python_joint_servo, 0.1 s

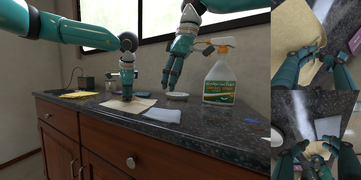R joints 120 21 -61 68 90 -90 -107, 527 142 909, 0 23 -97, -100 -1 0, 33, tips 0 -26 145, 12 25 147, -12 25 146. L joints 103 85 -76 117 -113 85 100, 546 344 840, 34 30 -89, 67 59 45, 0, tips 0 4 141, 12 -5 144, -12 -6 144. Torso joints 359. Head 33 8. Camera 170 51 941, 83 54 -14, 55 -84 0
right.servo_j([2.087, 0.371, -1.069, 1.192, 1.569, -1.575, -1.875])
right.gripper.move(0.033)
right.move_thumb(0.000, -0.026, 0.145)
right.move_index(0.012, 0.025, 0.147)
right.move_middle(-0.012, 0.025, 0.146)
left.servo_j([1.798, 1.489, -1.321, 2.037, -1.971, 1.478, 1.752])
left.gripper.move(0.000)
left.move_thumb(0.000, 0.004, 0.141)
left.move_index(0.012, -0.005, 0.144)
left.move_middle(-0.012, -0.006, 0.144)
torso.move(0.359)
head.move(0.578, 0.139)

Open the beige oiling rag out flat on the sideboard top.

right.servo_j([2.087, 0.371, -1.069, 1.191, 1.569, -1.575, -1.876])
right.gripper.move(0.034)
right.move_middle(-0.012, 0.024, 0.146)
left.servo_j([1.820, 1.493, -1.331, 2.006, -1.885, 1.461, 1.711])
left.move_thumb(0.000, -0.008, 0.135)
left.move_index(0.012, 0.004, 0.140)
left.move_middle(-0.012, 0.005, 0.139)
